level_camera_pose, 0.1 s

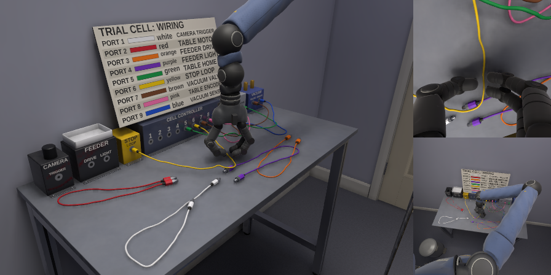R 74 486 938, 1 100 0, 96 -1 27, 14, tips 0 -19 158, 15 17 160, -15 18 160. Camera 505, 0 41 91, 100 0 0
R518621485501600500596499527014t500500500i500500500m500500500

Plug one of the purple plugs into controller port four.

R519623486501600500594499534015m500500499
